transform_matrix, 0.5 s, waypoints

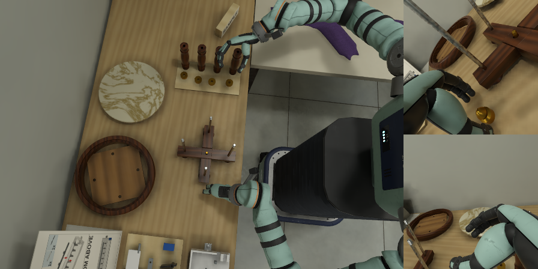R 515 -240 1027, 17 80 -58, 98 -21 0, 44, tips 13 11 104, 18 67 106, 3 68 105. L 507 122 820, 0 0 -100, -100 0 0, 49, tips 13 -8 105, 18 -70 105, 4 -69 106. Base. Camera 572 194 1841, 1 -25 -97, -99 -10 2
right matrix: 0.123 0.977 0.174 0.515 0.562 -0.213 0.799 -0.240 0.818 0.000 -0.575 1.027; gripper: 0.044; thumb: 0.013 0.011 0.104; index: 0.018 0.067 0.106; middle: 0.003 0.068 0.105
left matrix: 0.000 -1.000 0.003 0.507 -1.000 0.000 -0.001 0.122 0.001 -0.003 -1.000 0.820; gripper: 0.049; thumb: 0.013 -0.008 0.105; index: 0.018 -0.070 0.105; middle: 0.004 -0.069 0.106
base: 0.000 0.000 0.000

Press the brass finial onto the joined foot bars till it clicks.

right matrix: 0.122 0.977 0.174 0.516 0.561 -0.212 0.800 -0.240 0.818 0.000 -0.575 1.027; thumb: 0.013 0.010 0.104; index: 0.018 0.067 0.105; middle: 0.003 0.067 0.105
left matrix: 0.000 -1.000 0.002 0.507 -1.000 0.000 0.000 0.122 0.000 -0.002 -1.000 0.795; gripper: 0.037; thumb: 0.013 -0.018 0.104; index: 0.018 -0.062 0.104; middle: 0.004 -0.064 0.104
